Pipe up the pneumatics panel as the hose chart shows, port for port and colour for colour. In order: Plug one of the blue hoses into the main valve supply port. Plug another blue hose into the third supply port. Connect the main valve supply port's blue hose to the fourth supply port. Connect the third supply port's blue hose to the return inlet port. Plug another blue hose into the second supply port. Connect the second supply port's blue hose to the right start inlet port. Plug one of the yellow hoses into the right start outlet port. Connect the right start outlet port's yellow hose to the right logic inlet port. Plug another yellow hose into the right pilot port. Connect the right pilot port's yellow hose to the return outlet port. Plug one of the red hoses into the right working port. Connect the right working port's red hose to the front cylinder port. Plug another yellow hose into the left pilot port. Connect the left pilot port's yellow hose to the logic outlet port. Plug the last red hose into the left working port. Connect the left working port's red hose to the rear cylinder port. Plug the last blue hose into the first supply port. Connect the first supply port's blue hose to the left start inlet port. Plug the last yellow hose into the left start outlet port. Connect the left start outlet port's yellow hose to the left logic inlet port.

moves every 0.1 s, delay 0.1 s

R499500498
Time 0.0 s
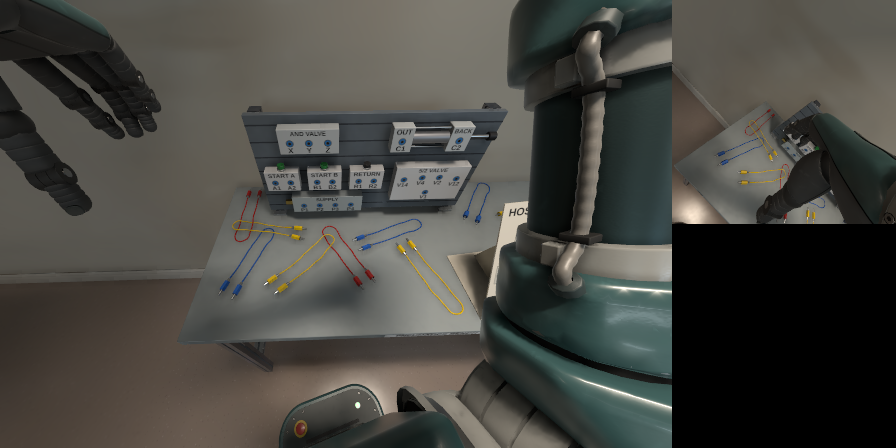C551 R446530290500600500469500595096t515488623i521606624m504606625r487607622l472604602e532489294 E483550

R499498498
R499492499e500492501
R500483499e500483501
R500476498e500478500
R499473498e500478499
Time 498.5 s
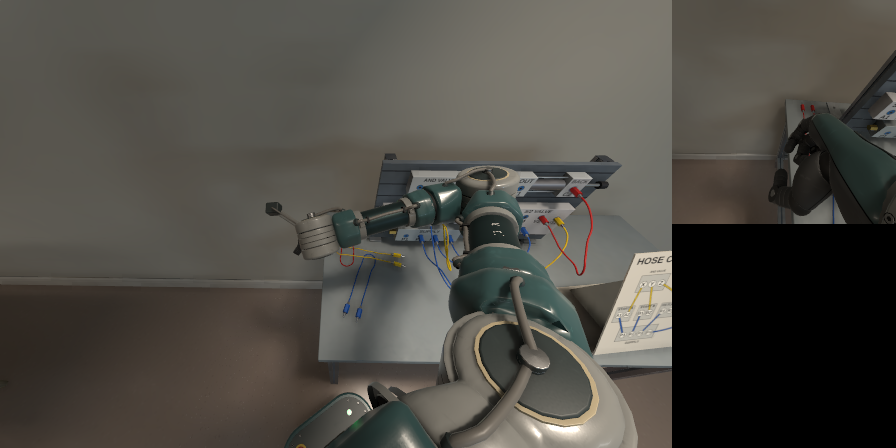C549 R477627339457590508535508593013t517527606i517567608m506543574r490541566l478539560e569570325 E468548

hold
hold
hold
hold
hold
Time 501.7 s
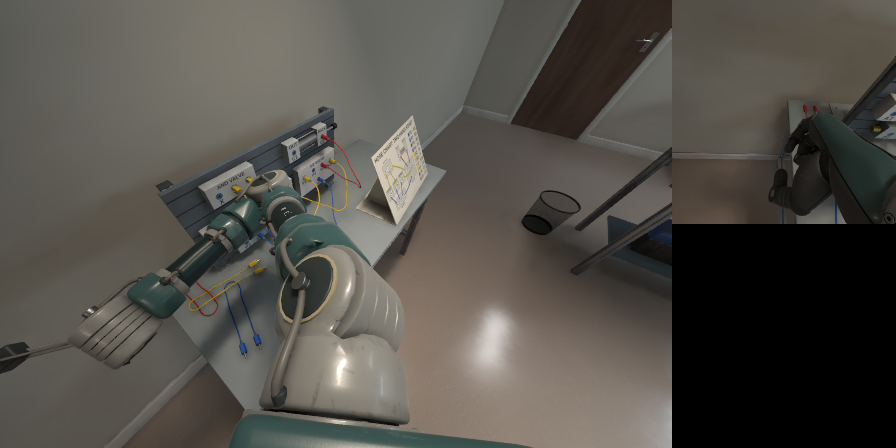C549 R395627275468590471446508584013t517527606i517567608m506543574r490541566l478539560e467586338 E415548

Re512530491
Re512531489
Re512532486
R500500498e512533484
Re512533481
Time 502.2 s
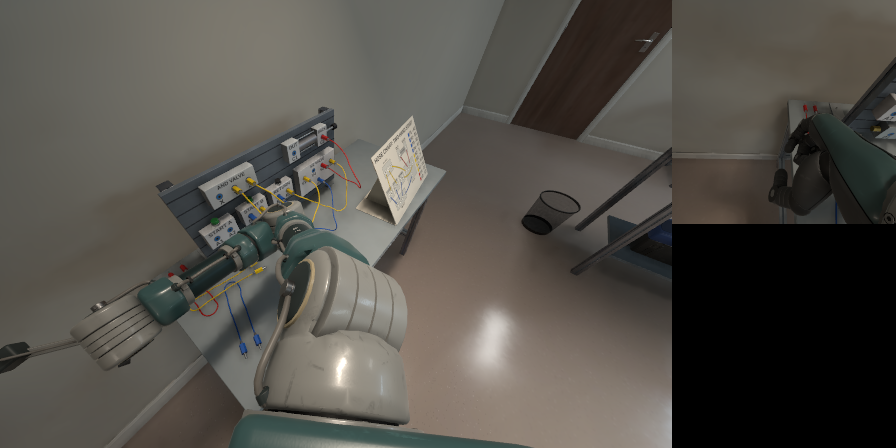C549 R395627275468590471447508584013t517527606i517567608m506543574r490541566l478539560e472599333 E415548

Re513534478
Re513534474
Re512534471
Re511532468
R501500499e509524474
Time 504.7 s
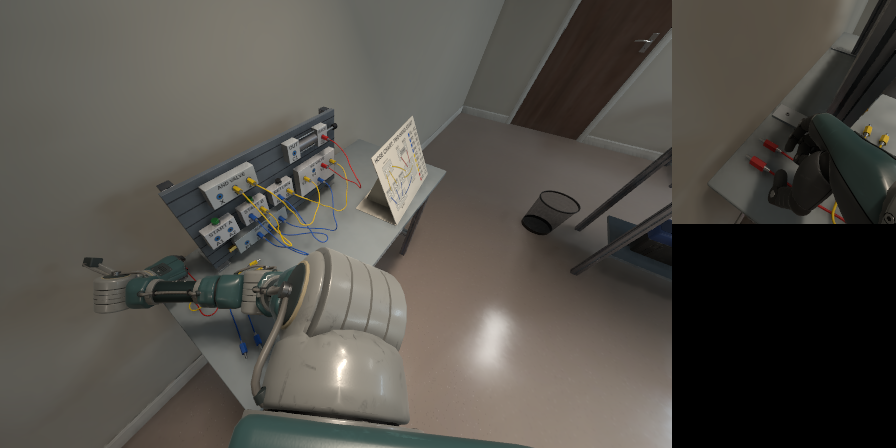C549 R369662334462590521548500588014t517526606i517568608m506543574r490541566l478539560e459621300 E415548

R500504500
hold
hold
R494505503
R487511507
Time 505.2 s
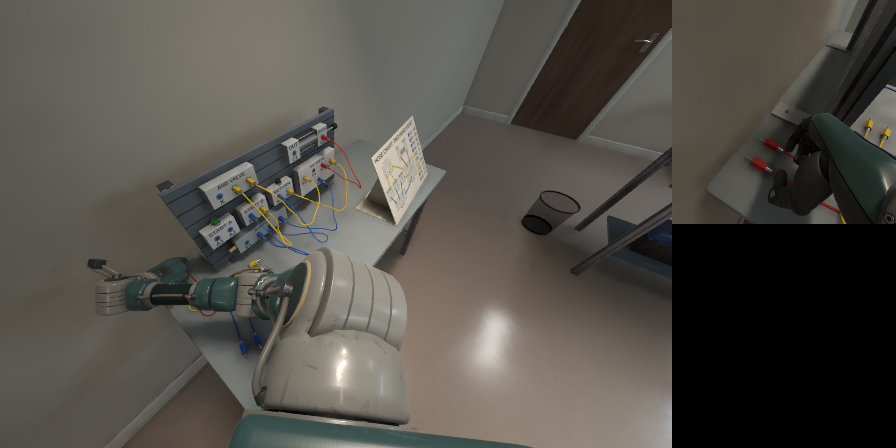C549 R368664335462590522549499587014t517526606i517568608m506543574r490541566l478539560e457620299 E415548

R484514508500499500500
R486513507500498500500
R492512503
R497511499
R498508495
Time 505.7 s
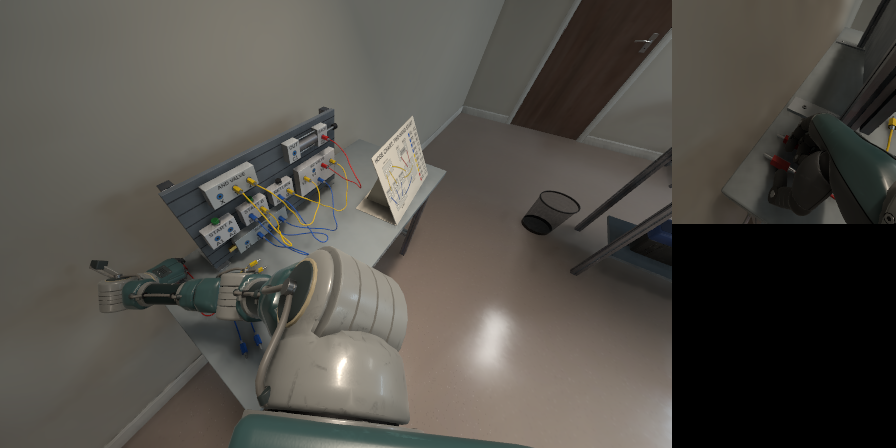C549 R362671338462590522548499588014t517526606i517568608m506543574r490541566l478539560e451616297 E415548

R497504492
R497505491
R498505492
R500505497
R502504501
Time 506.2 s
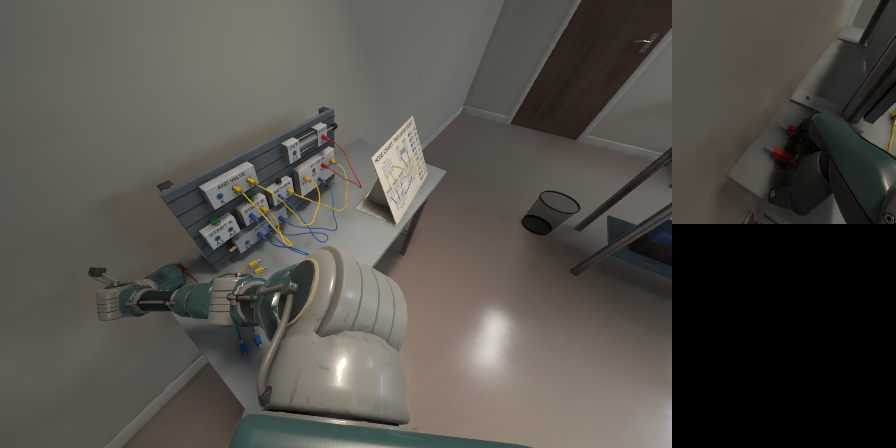C549 R360674335462590522547499588014t517526606i517568608m506543574r490541566l478539560e448615294 E415548

hold
hold
hold
Rt500505500i500496500
hold
R502502500i500495500
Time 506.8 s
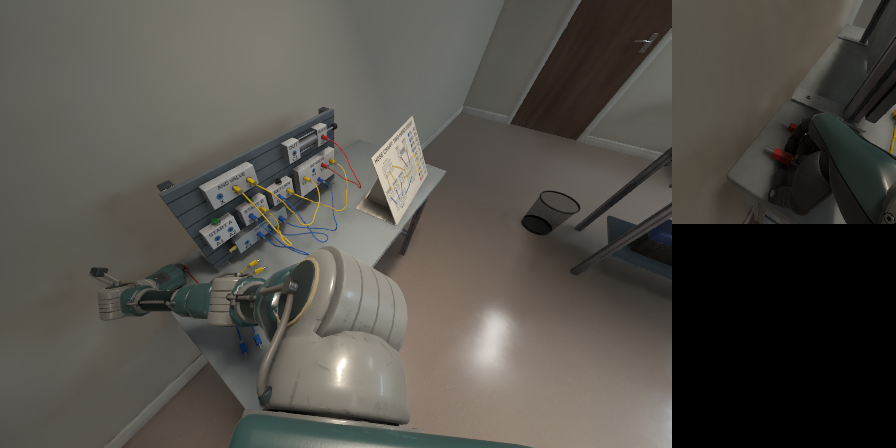C549 R360675335461590522547499588010t518529606i518565607m506543574r490541566l478539560e448615294 E415548

Ri501496500
Rt500502501i501496501
Ri500496501
Rt499503501i500496501
Rt500499500i500499500
Rt500503498i501496498m500500499r500500499l501501499
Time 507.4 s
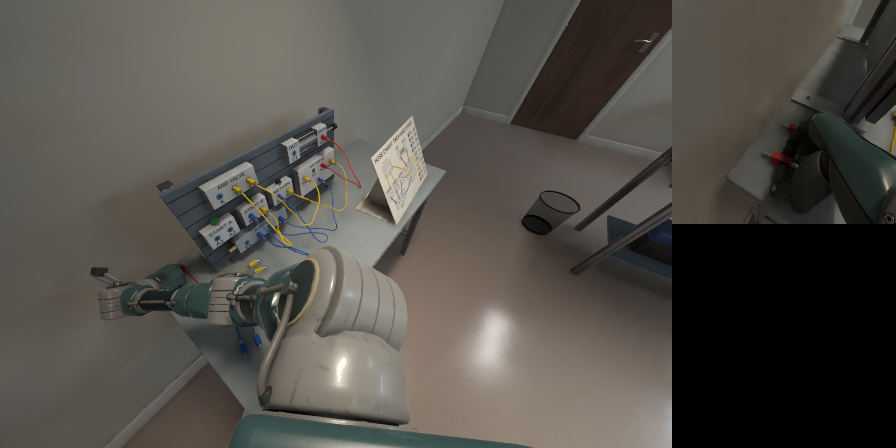C549 R360675336461590522547499588005t518532607i518560608m506543574r490541566l478539560e448615294 E415548

Rt500507496i501493496m500500497r500500497l501500497
Rt500510495i501491495l501501497
Rm500500497r500500497
Rt501510496i502491496m500500497r500500497l501500497
Rm500500497l500500498
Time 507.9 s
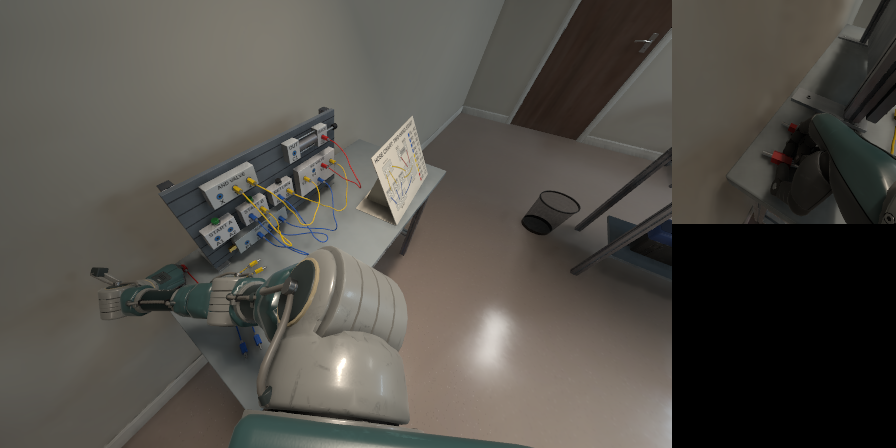C549 R360675336461590522547499588002t518534605i519558606m506543570r490541562l479540556e448615294 E415548

Rm500500497r500500497l500500498
Rm500500497r500500497l500500498
hold
R499501495500499500500i501491496m500500497r500501497l500501498
R492501487500497501500
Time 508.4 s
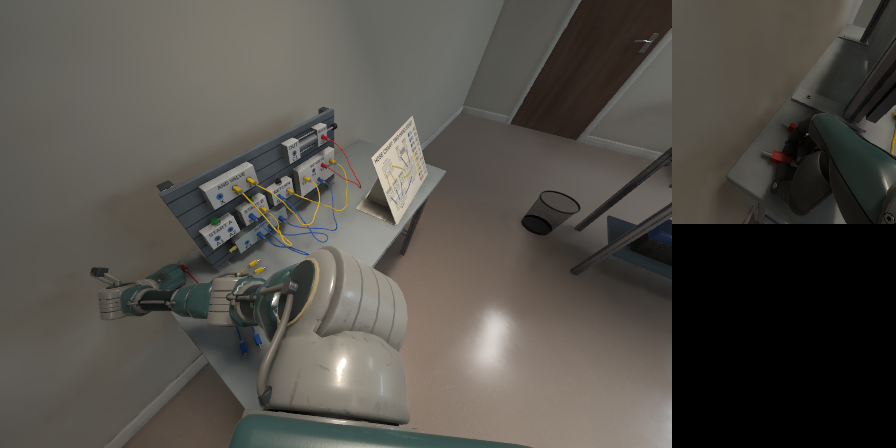C549 R360675335461590521547499588002t518534605i519558606m506543566r490541558l479540553e448615293 E415548

R489494478501494502500
R493481474502491502500m500501498r500501499l500501499
R505466479502490502500t501508496i501492497e523514514
R519455488501491503500t501506497i501493498m500501499r499501499l500501499e532514525
R527450494501491502500t501508496i501492497r499501499e535511528
